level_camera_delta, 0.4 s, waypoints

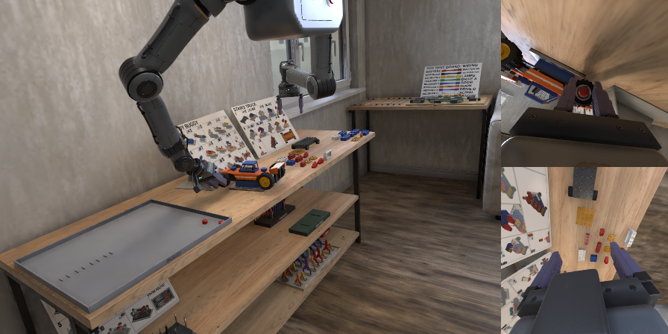R 172 266 1766, 0 100 0, 95 0 -30, 94. L -170 446 1309, 50 67 55, -86 32 40, 32. Base. Camera 1250, -3 29 96, 99 11 0

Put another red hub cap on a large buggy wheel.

L469455439484487505500 B500500500
